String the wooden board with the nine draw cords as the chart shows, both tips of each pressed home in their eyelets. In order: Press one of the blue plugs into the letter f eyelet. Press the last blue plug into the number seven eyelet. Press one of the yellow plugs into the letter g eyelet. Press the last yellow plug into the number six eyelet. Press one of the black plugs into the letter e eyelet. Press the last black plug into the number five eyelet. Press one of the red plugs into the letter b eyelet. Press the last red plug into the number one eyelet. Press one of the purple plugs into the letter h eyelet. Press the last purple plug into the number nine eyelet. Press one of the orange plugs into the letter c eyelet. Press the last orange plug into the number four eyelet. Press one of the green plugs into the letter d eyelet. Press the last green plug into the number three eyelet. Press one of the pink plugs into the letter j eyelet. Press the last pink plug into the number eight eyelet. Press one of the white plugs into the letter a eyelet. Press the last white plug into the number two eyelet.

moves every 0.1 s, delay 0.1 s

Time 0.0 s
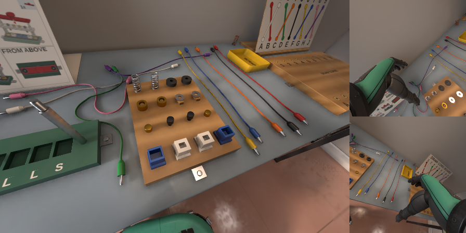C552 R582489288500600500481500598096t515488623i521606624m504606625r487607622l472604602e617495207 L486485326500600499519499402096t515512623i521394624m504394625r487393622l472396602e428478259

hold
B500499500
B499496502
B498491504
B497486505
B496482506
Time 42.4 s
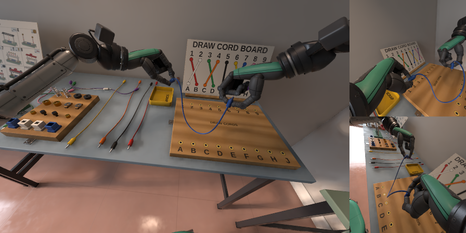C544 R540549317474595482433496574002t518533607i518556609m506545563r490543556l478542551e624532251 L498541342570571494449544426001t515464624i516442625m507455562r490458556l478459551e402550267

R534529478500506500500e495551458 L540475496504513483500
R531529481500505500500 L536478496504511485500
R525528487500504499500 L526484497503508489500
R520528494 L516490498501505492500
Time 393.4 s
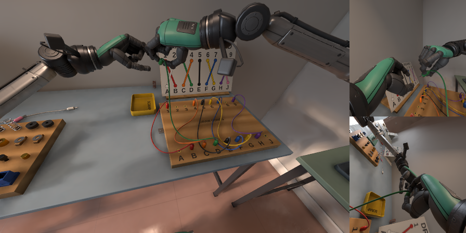C543 R488528340458576550411454495002t518534606i518557608m507545563r490543556l478542551e603523285 L479532348588547506470566431011t515472624i515434625m507456574r490460566l479461560e394553259

R500500500t499508496i502490494 L488494499500499501500
R502503502497501500500 L479492498498497503500
R505507504494503499500 L471492496497495505500
R510514508489506498500 L465496495494491509500
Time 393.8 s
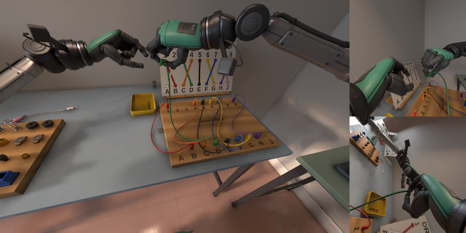C543 R489529341459578548411454498002t517534606i518557608m507545563r490543556l478542551e603523285 L472529348587549508470564429011t515472624i515434625m507456574r490460566l479461560e391551257

R514520513484508497500 L462500494491487513500
R518525516480509497500 L461503493489484516500e477462473
R519527517478510497500 L461506493488483518500
R520528518478511497500 L461507494488482519500
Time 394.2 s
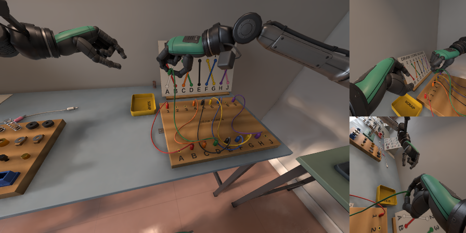C543 R495539346467589531410460520002t517534606i518557608m507545563r490543556l478542551e603524286 L455531346572567516475547415011t515472624i515434625m507456574r490460566l479461560e381539247

R520530519477512496500 L462508494487482519500
R521530519477512496500 L461507495487481519500
R520529519478511496500e492501507 L461507495488481519500
R520529518479510496500e490500508 L462508495488482519500
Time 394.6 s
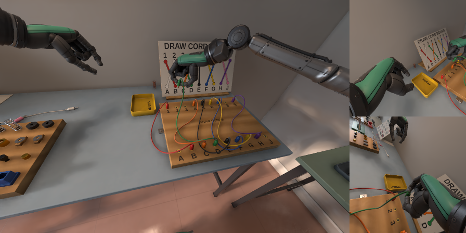C543 R504552353475597503414477546002t517534606i518557608m507545563r490543556l478542551e601526288 L436535343546587518491525404011t515472624i515434625m507456574r490460566l479461560e377528239

R519529517481509497500 L462509496487482519500
R516529515486508497500 L462508496487481518500
R513529513490505498500 L462510496488481518500
R510527511495503499500 L460511496489481515500e503491504
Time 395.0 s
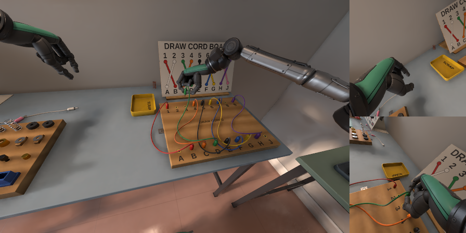C543 R512565360478596481420494560002t517534606i518557608m507545563r490543556l478542551e596528292 L418540341517598510515507401011t515472624i515434625m507456574r490460566l479461560e378523239

R507524508 L458514495491480511500e502492502
R505518506 L456516494494477507500
R503512504 L454518494497476504500
R502507502t502510495i502489494 L452520494498475501500
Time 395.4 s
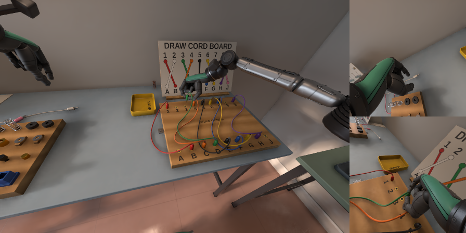C543 R515574363478595478421496562002t517534606i518557608m507545563r490543556l478542551e595531293 L398546338501600501545501411011t515472624i515434625m507456574r490460566l479461560e378521239

L452520494499475500500
L452520494500475500500
L451520494500474500500
L451520493499474500500e500502501
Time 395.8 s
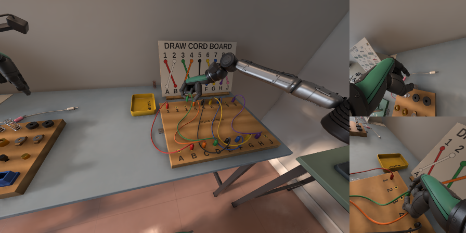C543 R515576364478595479421496562002t517534606i518557609m507545563r490543556l478542551e595532293 L377555335501600501575500434011t515472624i515434625m507456574r490460566l479461560e377524237

L452520494500475500500
L454520494500476501500
L457521494499477501500
L466520496500482500500
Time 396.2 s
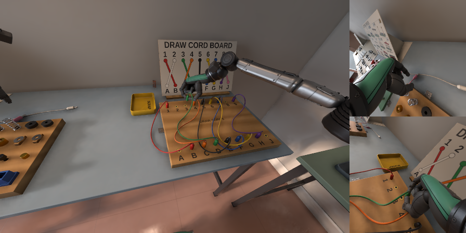C543 R515575364478595479421496562002t517534606i518557609m507545563r490543556l478542551e595532292 L356563332500600500594500467011t515472624i515434625m507456574r490460566l479461560e377525238

L476519497500487500500
L488515499500493501500
L496511500
hold
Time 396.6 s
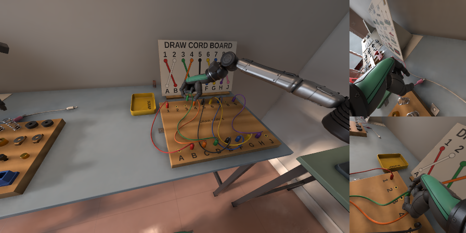C543 R515575363479595479421496562002t517534606i518557609m507545563r490543556l478542551e595532292 L347571331500600500599500483011t515472624i515434625m507456574r490460566l479461560e378527241

L500501499500500500500
hold
hold
R499500498t501511495i502488494
R497501497500500501500t501511494i502488493
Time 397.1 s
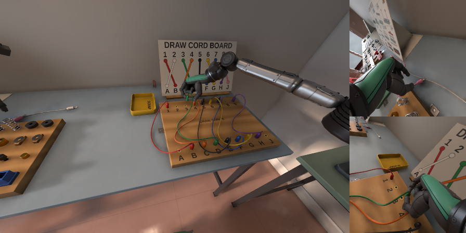C543 R515575363478595479421496562002t517534606i518557609m507545563r490543556l478542551e595532293 L347571331500600500599500483011t515472624i515434625m507456574r490460566l479461560e378528241

R497502496t501512494
R497502496500500501500i503487493e502498498
R497503497500500501500
R498503498
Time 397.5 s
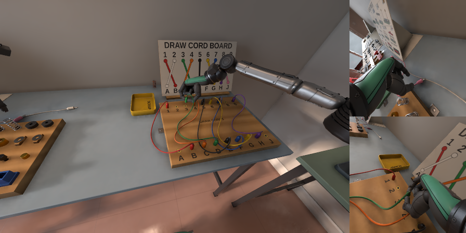C543 R514576362477595479421495562002t517534607i518557609m507545563r490543556l478542551e595532292 L347572331500600500599500483011t515472624i515434625m507456574r490460566l479461560e378528241

R499504499
R500504500
R500504500
R500504500
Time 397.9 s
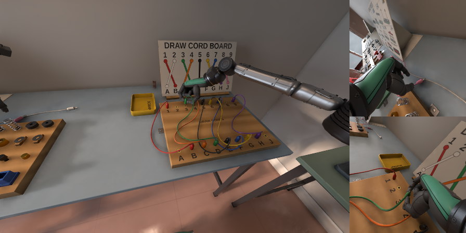C543 R513578362477595479421495562002t517534607i518556609m507545563r490543556l478542551e596533292 L347572331500600500599500483011t515472624i515434625m507456574r490460566l479461560e378528241

R500503500
R500503499
hold
hold
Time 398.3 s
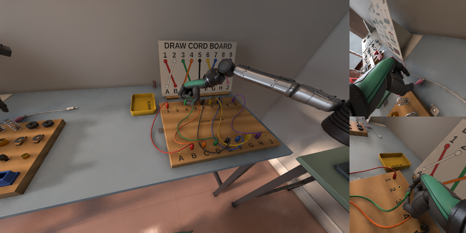C543 R513579362477595479421494562002t517534607i518556609m507545563r490543556l478542551e595533292 L347572331500600500599500483011t515472624i515434625m507456574r490460566l479461560e378528241

hold
R501503500t503518490i504482488
R501504500t503521487i505479485
R501507499i505479484
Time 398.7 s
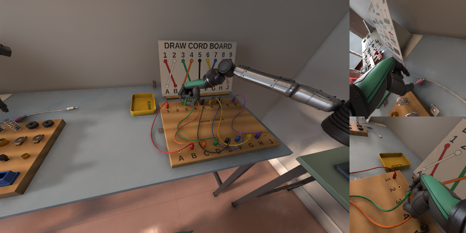C543 R513580362477595479421494562002t517534607i518556609m507545563r490543556l478542551e595534292 L347572331500600500599500483011t515472624i515434625m507456574r490460566l479461560e378528241

R500510499t503522486
R501510500
R501511500
R500512500
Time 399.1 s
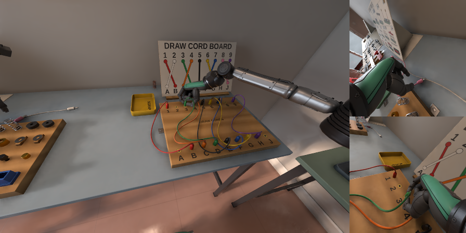C543 R513581362476595479422494562002t517534606i518557609m507545563r490543556l478542551e595534293 L347572331500600500599500483011t515472624i515434625m507456574r490460566l479461560e378528241

hold
hold
R501508500
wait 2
R501506500t503519489i504481487r500500501 L500505502t500498500i500501500
R500505500t502510495i502492493m500499504r500499502l501499503 L500510503t501494499i501505499m500500499r500500499l500500499
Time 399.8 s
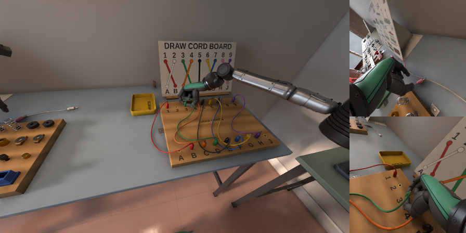C543 R513582362476595479422494562002t517534606i519557609m507545563r490543556l478542551e595535293 L347572331500600500599500483011t515472624i515434625m507456574r490460566l479461560e378528242

R500503500t500498500i499505498m500500506r500499505l501497505 L500516504t500498500i500502500m499500500r500500501l500499500
R500502500t500493500i499510499m500498508r500498505l500499504 L500520504t500498500i500502500r500500501
R500500500t500492501i498511500m500500507l500499502 L500521504t500495499i500505499m500500499r500500499l500500499
R500498500t500494501r500500502l500500502 L500517503t500499500i500501500m500500501r500500499l500501500e501502503
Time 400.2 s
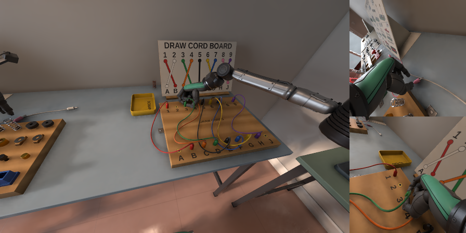C543 R513583362477595479421495562006t517531606i518561607m507544569r490542561l478539556e595535292 L347578332500600500599500483007t515469624i516437625m506456574r490460566l479461560e378530242

R502495501t500498500i500502500r500500502 L501511501t500502500i500499500m500500501e501500501
R503493503i500499500 L501506500r500500501
R505488507t500501500r500500502l500500502 L500507500
R508485510r500500502 L500509499
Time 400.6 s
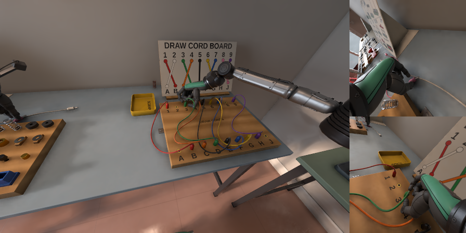C543 R514581363477595479421494562015t517526606i517568607m507544574r490541563l478539557e595535292 L347584333500600500599500483006t515468624i516438625m506456575r490460566l478461560e379531243

R509480511 L500508500
R508478510r500499501l501500501 L500506500
R506481508r500499501
R504488506e497493502 Li499499501
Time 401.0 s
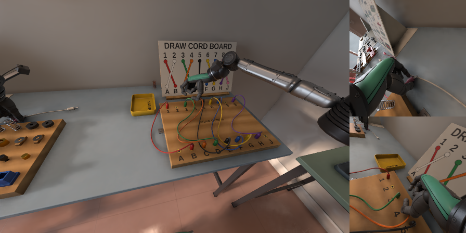C543 R517574367477595479421494562014t518527607i517567607m507544574r490541565l478539559e593533294 L347587333500600500599500483006t515469624i516438625m506456575r490460566l478462560e379532243

R502494504 Li499499501
hold
hold
Lt500498500i500502500
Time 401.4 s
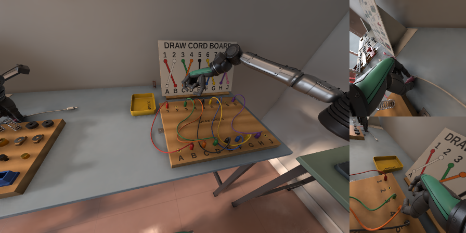C543 R519570369477595479421495562013t517527607i517567607m507544574r490540566l479539560e592530294 L347586333499600500599501483006t515469624i515438625m506456575r490460566l478462560e379532243

Lt500496500i501505500
hold
L500503499t500496501i501506500
Li501507499
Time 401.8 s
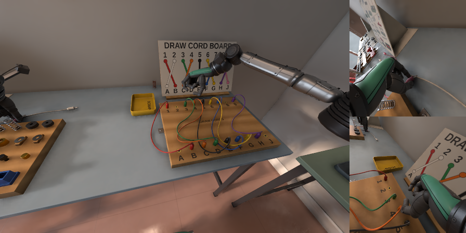C543 R519570369477595479421495562013t517527607i517567607m507544574r490540566l479539560e592530294 L347586333499600500599501483002t515466624i516440626m506456575r490460566l478462560e379532243

Lt500497499
R500500500 Lt501491497i502512497m500500498r500500498l501499498
Lt501486496i502516495m500500497r500500497
Lt501486496m500500497r500500497l501499497
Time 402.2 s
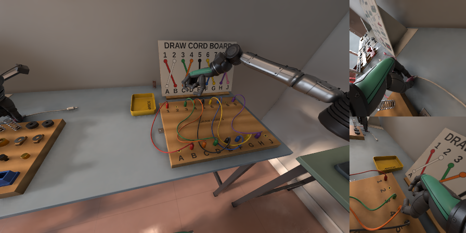C543 R519570369477595479421495562013t517527607i517567607m507544574r490540566l479539560e592530294 L347586333499600501599501483001t515465625i516442627m506456573r490460565l479461558e379532243

Lm500500497r500500497
Li503516495m500500497r500500497l500500498
Lm500500497r500500497l500500498
hold
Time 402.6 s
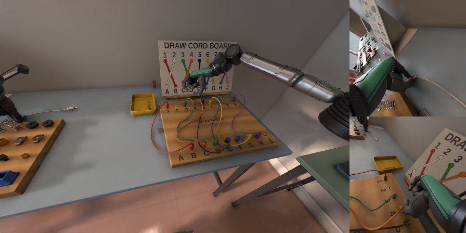C543 R519570369477595479421495562013t517527607i517567607m507544574r490540566l479539560e593530294 L347586333499600501599501483000t515464625i516443627m506456569r490460561l479460556e379532243

Lt501486496i502516494m500500497r500500497l500499498
hold
Lm500500497r500499498l500499498
R500497498502499500500 L501502499
